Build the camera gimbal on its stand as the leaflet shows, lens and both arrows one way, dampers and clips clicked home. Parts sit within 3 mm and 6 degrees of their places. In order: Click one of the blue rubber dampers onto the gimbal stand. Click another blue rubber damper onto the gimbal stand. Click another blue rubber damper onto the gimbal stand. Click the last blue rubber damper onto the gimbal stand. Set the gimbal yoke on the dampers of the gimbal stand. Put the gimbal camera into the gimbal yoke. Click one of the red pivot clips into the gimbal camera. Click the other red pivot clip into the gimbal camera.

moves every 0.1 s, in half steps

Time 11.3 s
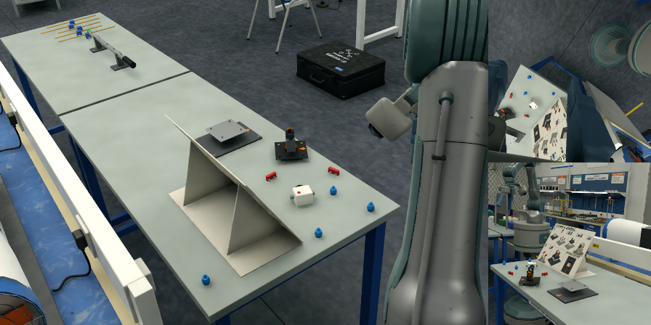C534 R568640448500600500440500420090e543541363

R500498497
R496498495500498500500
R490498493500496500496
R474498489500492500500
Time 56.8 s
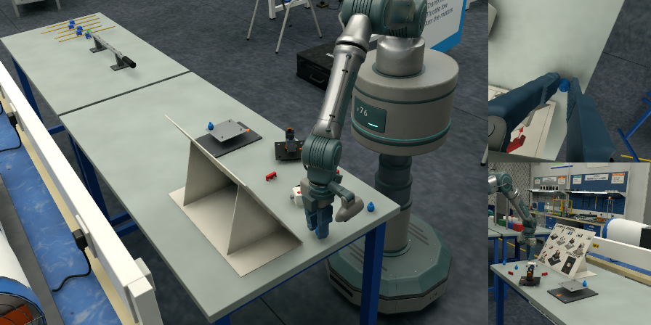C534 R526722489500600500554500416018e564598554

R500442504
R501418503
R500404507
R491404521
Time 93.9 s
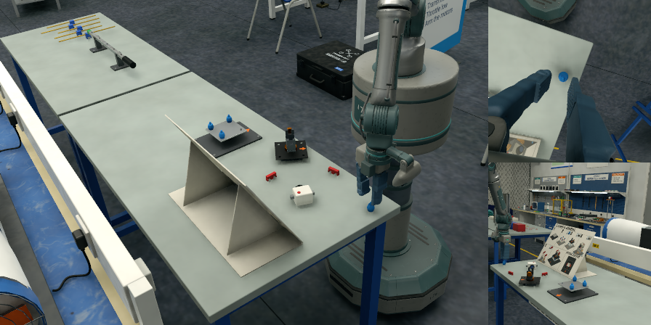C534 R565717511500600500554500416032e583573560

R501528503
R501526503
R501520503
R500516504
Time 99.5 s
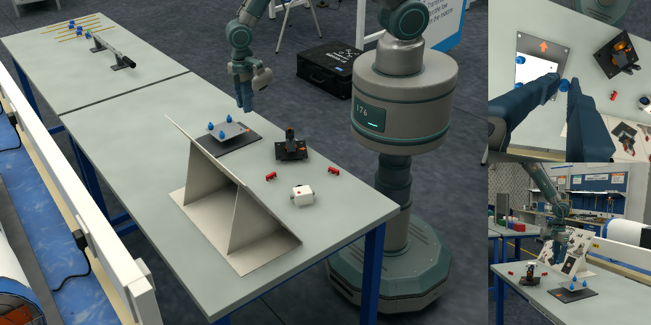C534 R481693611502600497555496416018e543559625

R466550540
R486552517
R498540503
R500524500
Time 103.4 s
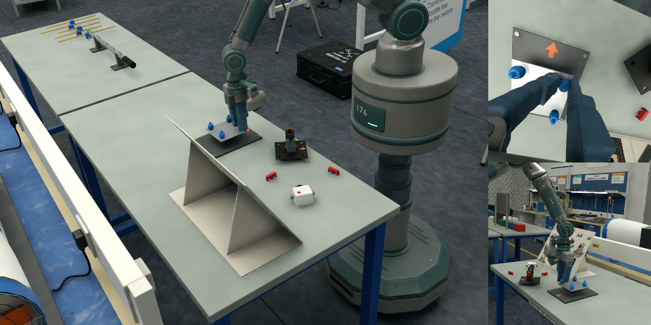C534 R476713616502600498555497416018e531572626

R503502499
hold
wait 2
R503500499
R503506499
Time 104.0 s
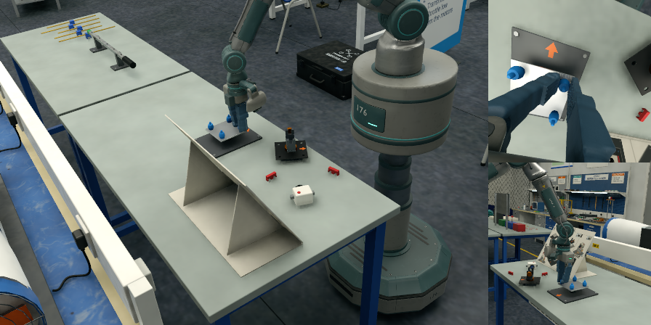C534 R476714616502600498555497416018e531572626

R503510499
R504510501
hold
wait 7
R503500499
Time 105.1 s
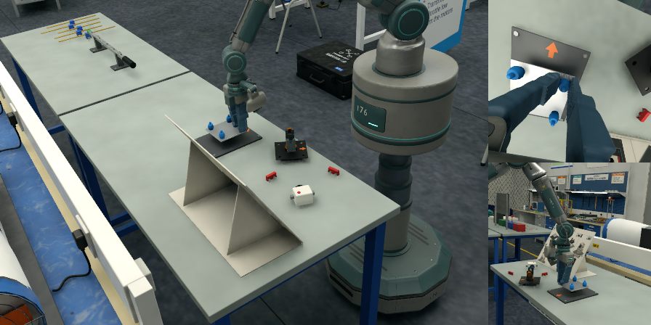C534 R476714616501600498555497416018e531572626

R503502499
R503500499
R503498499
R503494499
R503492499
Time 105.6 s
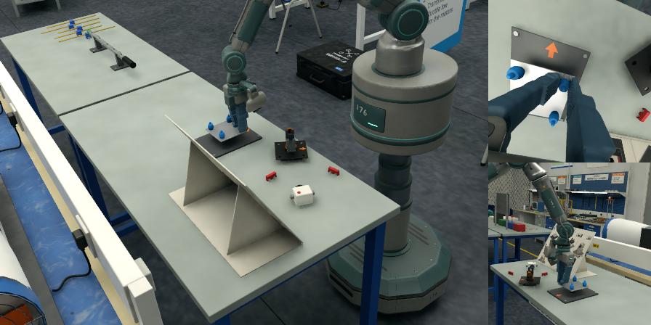C534 R476714616502600498555497416018e531572626

hold
hold
hold
hold
R504496501
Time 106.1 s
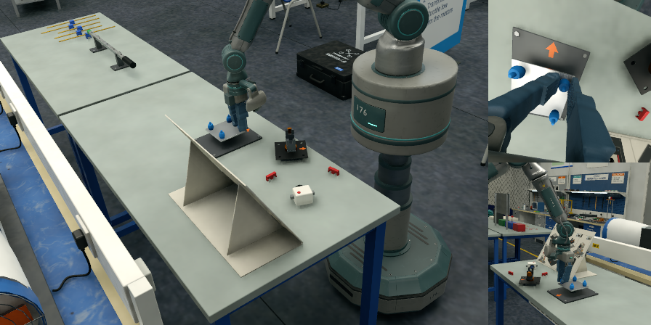C534 R476713616502600498555497416018e531572626

hold
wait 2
R503494499
R503490499
R503484499
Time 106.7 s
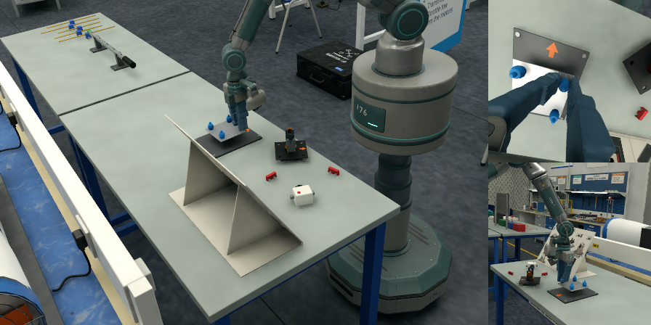C534 R476712616502600498555497416018e531571626

R503484499
R503486499
R503488499
hold
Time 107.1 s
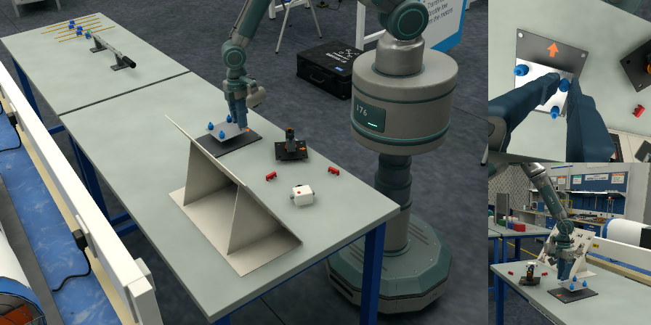C534 R476710616502600498555497416018e533570626

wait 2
R503498499
R503500499
R503502499
R503502499
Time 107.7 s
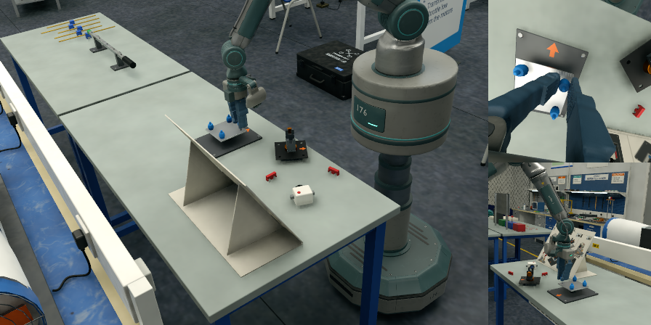C534 R476710616502600498555497416018e533570626

R503502499
R503502499
R503502499
R503502499
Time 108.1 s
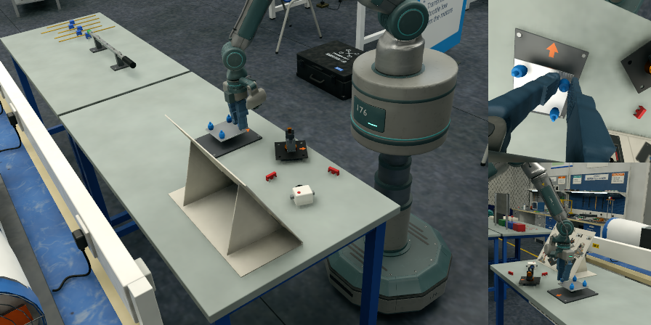C534 R476711616502600498555497416018e532571626

R503502499
R503502499
hold
R502500501
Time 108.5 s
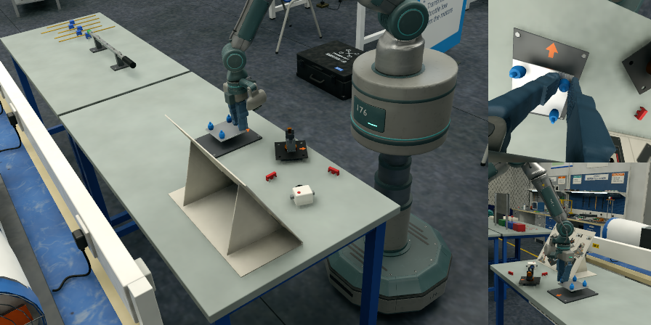C534 R476712616502600498555497416018e532571626

R502502501
R503504499
R503502499
R503502499
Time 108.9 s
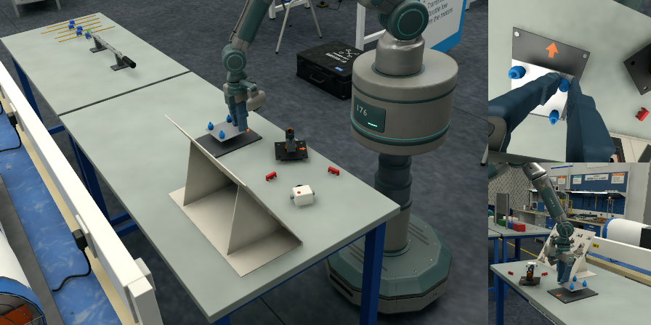C534 R476713616501600498555497416018e531572626

R503502499
hold
hold
hold
R503502499
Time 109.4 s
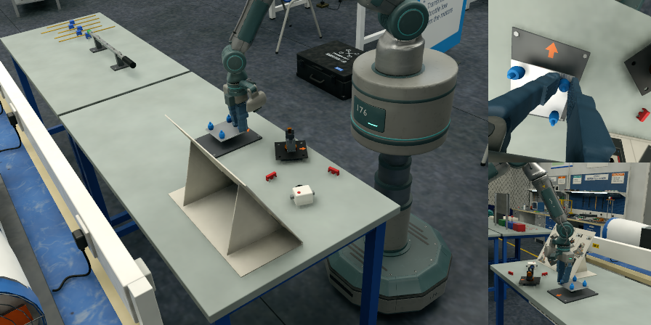C534 R476714616502600498555497416018e531572626

R503506499
R503508499
hold
hold
R503510499
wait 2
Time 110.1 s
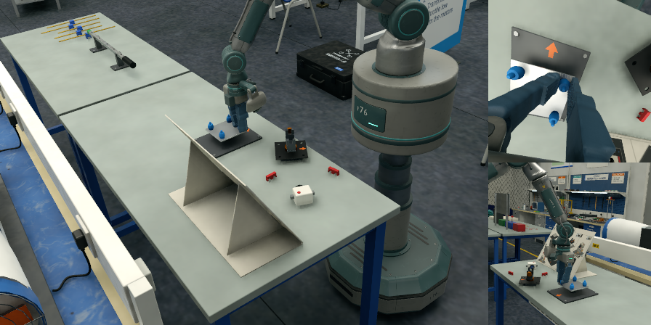C534 R476714616501600498555497416018e530573625

hold
R504508501
hold
hold
R503500499
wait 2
R504498501
R504496501
hold
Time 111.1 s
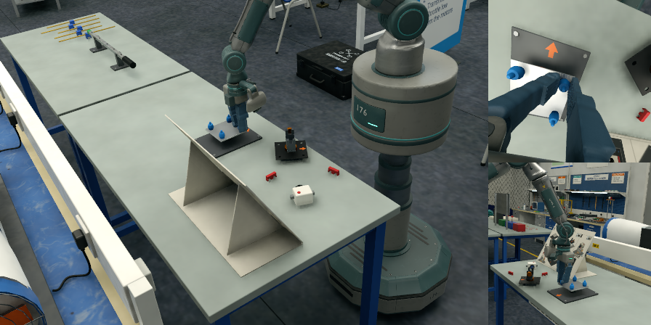C534 R476714616502600498555497416018e531572626

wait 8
R503494499
hold
hold
hold
hold
hold
R503496499500500500514
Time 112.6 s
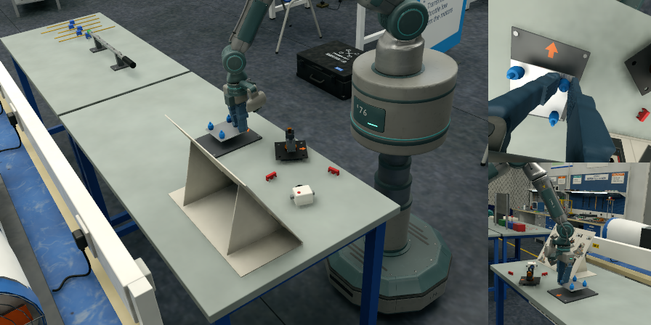C534 R476714616502600497555497416018e531572626

hold
R504498498
hold
R504494498
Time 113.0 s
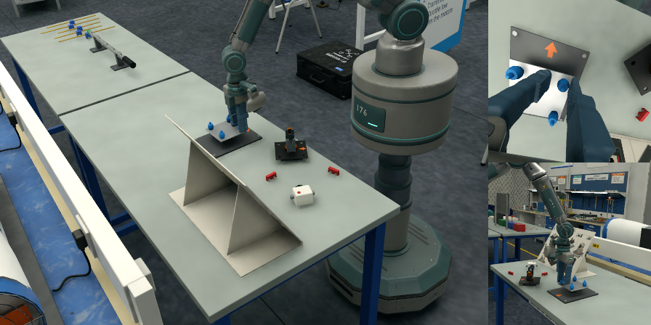C534 R476714616502600497555497416032e531572626

R503486499
R503474499
R502466501
R502458501
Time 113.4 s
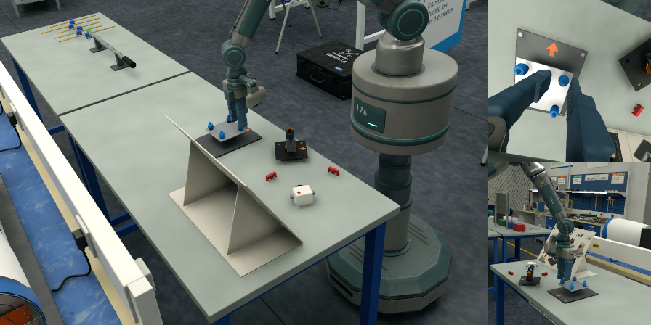C534 R476708616502600497555497416032e533569626

R503458502
R502470501
hold
hold
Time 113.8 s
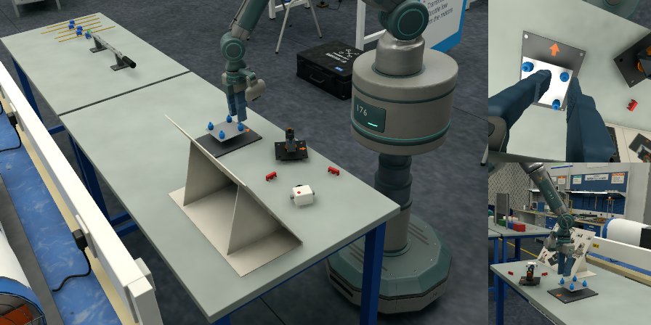C534 R476704616502600497555497416032e536566626

hold
R506492499
R508486496
R512478493
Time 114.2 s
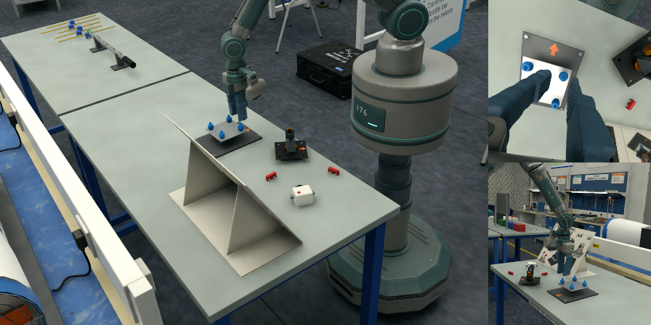C534 R477702615502600497555497416032e536565626

R516472491500498500503
R523466484500488500500
R533464476500478500500
R543472472502470501500
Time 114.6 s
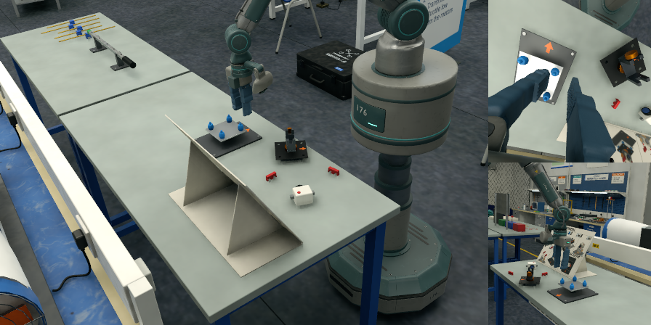C534 R482696612502600498564497423035e542560625

R549482470502468501500
R548490468499466501500
R547492468499466501503
R549494468500468500500
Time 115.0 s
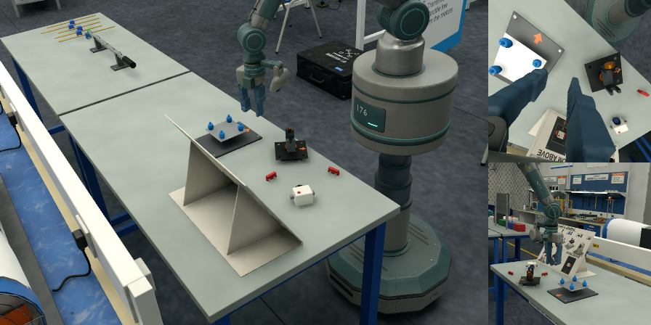C534 R492694605501600498581498442038e548555621

R550494467500468500500
R550496467500466500500
R550496466500466500503
R550498466500466500500
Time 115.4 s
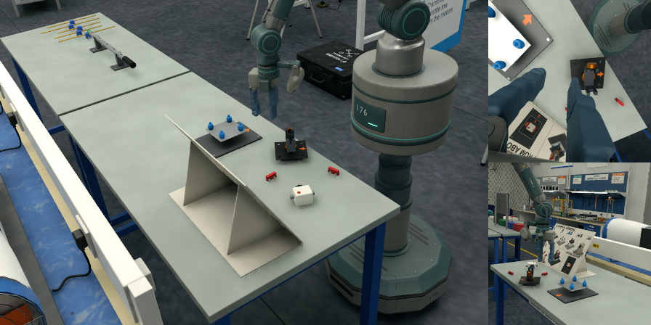C534 R503694597501600499593499464041e554552617

R549498467501468502500
R548500469501468502500
R548506470500466500500
R545514470500468500500
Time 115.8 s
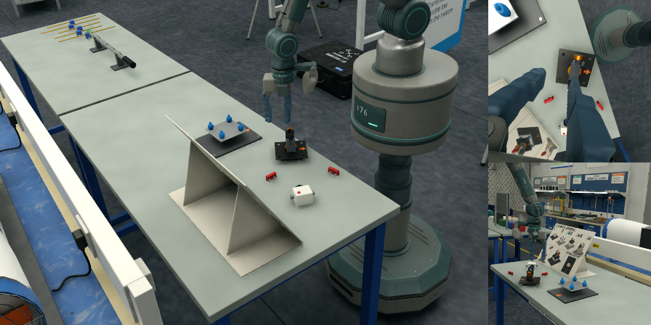C534 R513695590500600500599500489041e559550613

R540520472500474500500
R532522479500484500500
R523522485
R516516492
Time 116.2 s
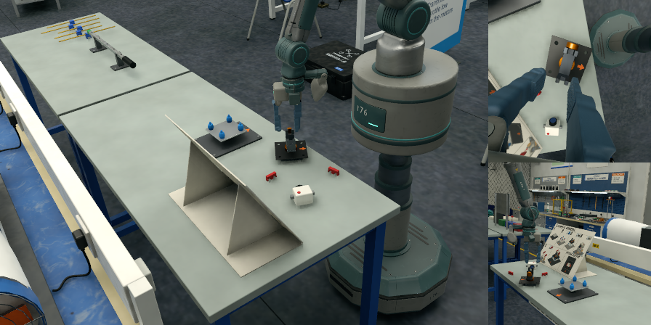C534 R519700586500600500600500499041e559551608

R510508494
hold
hold
hold
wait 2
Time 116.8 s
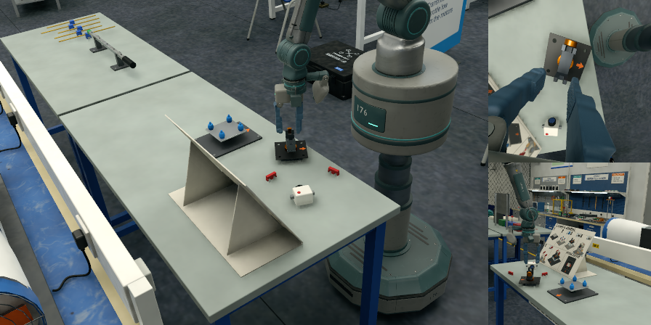C534 R519701585500600500600500499041e558552607

R502498502
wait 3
R500502502
R500504502
R502510500
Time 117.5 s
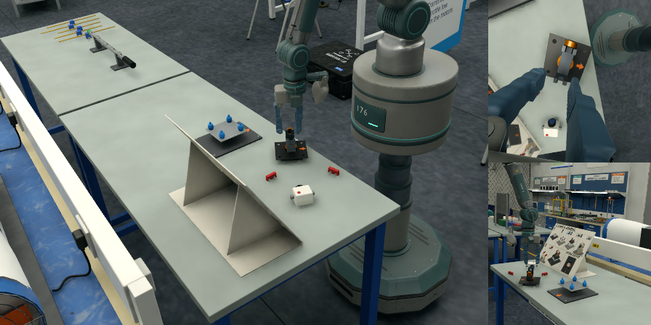C534 R519702586500600500600500499041e558552607

R504514500
R502522500
R502526500
R502528500
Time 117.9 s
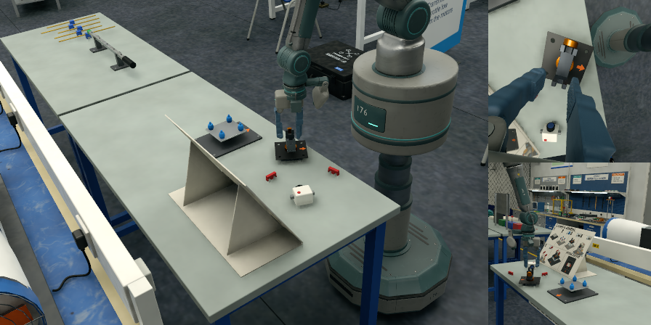C534 R519706586500600500600500499041e554555605

R500528500
R502528502
R500526502
R502522502
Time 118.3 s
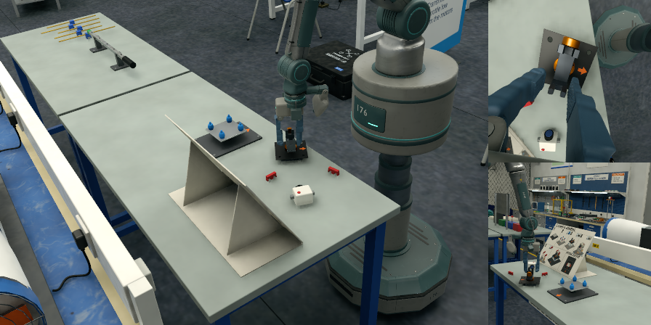C534 R519713586500600500600500499041e550560603

R500516500
R502510500
R502506500
hold
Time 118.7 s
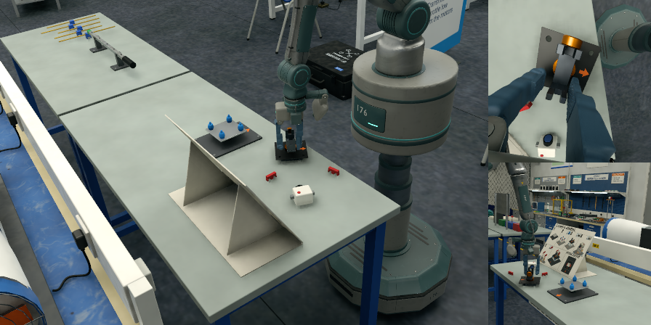C534 R519716585500600500600500499041e548562602

hold
hold
R500498502500500500494
hold
hold
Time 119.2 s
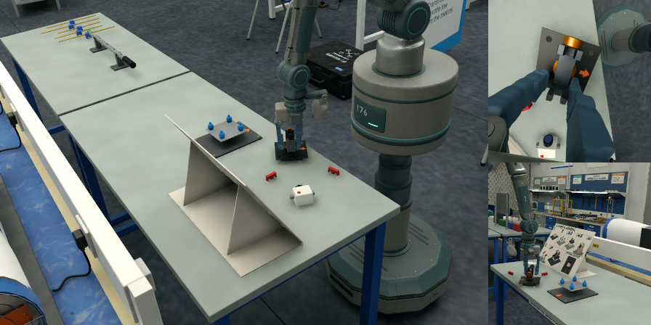C534 R519716586500600500600500499035e548562602

hold
R500498500500500500495
hold
hold
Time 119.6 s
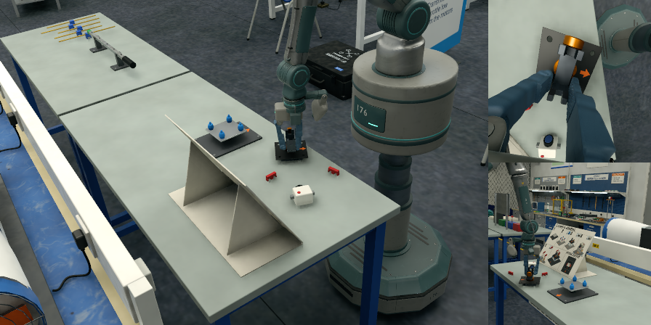C534 R519716585500600500600500499030e548562602

hold
R502498502500500500496
hold
R502498500500500500490
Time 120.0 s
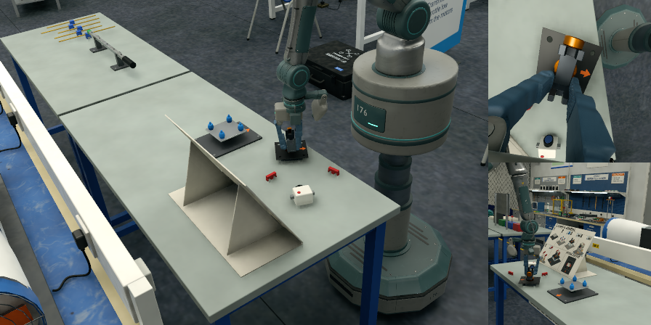C534 R519716586500600500600500499027e547562602

R502498500500500500490
R502498500500500500490
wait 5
R502492500
R502484500
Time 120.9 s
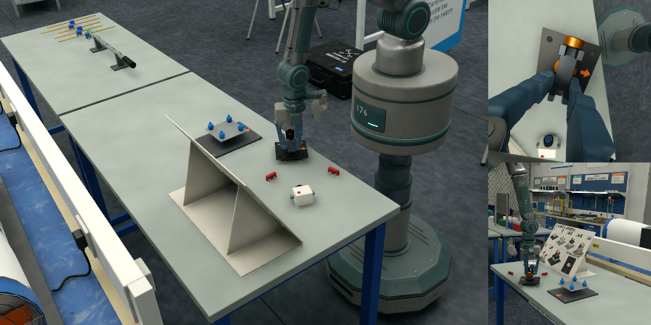C534 R519716585500600500600500499027e548562602

R502470502
R500458502
R500444502
R502434502
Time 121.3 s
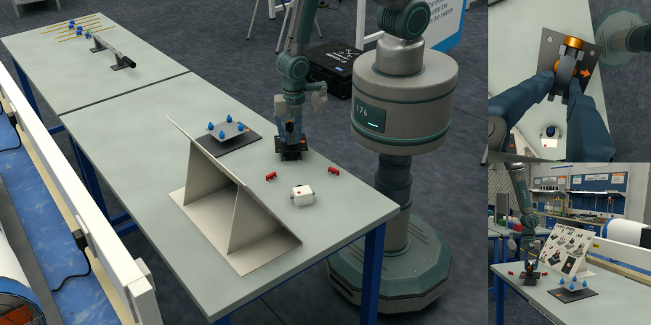C534 R519708586500600500600500499027e553556605

R498430502500496500500
R490434506500492500500
R478440516500486500500
R466450525500482500500
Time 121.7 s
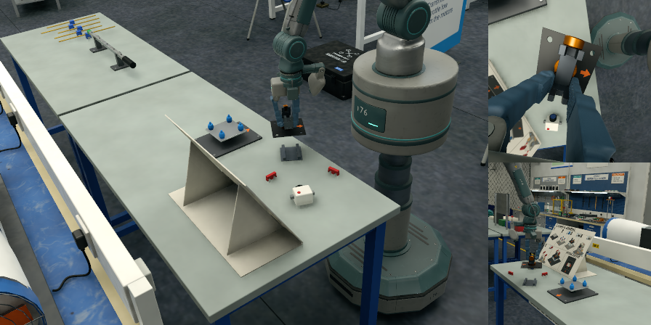C534 R516694587500600499600500505027e561549611

R454464532500480500500
R447478534502480500500
R445490535502480502500
R445494538502480502500
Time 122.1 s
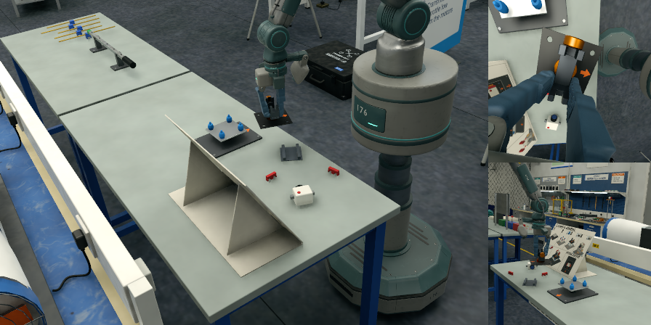C534 R505689594501600499598500520027e559549616

R445496538502480502500
R445494538502480500500
R444496536500480500500
R444498536499480502500
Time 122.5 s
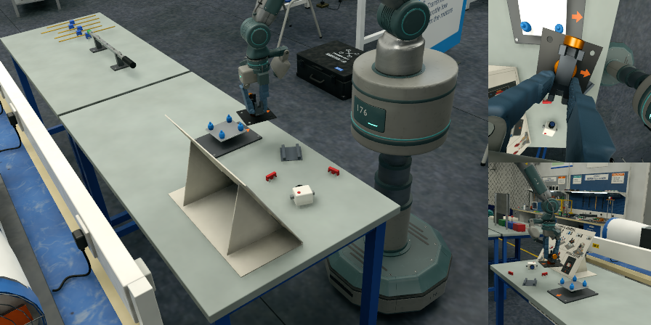C534 R492689602501600500594499535027e552552620

R444498537501480503500
R444496535501480503500
R445496534501480503500
R446498535501482503500
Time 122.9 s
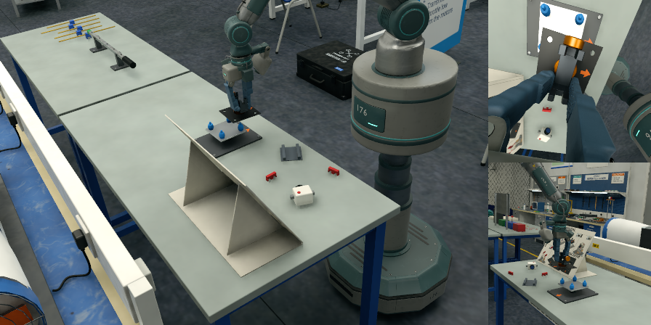C534 R480689610500600500587500549027e546557624

R447502537502488501500
R450506535
R463514524
R482522513
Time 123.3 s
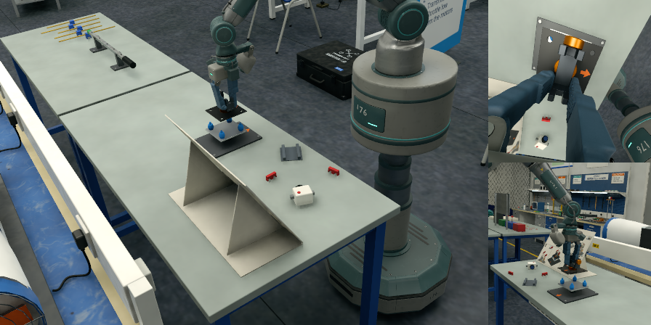C534 R469691617501600500584499554027e539563627

R495520504
R500512500
R503502499
hold
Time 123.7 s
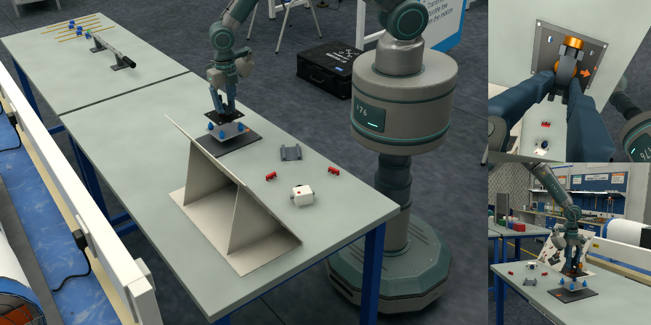C534 R468695618500600500584500554027e537565627

hold
hold
R503498499
hold
R504498498
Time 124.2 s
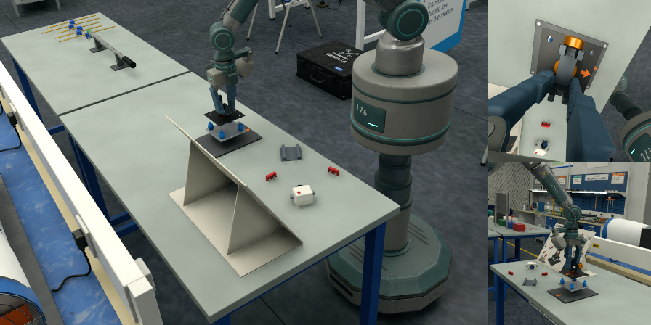C534 R468695618500600500584500554027e537565627

hold
hold
hold
R504502500
R504508500499500502500
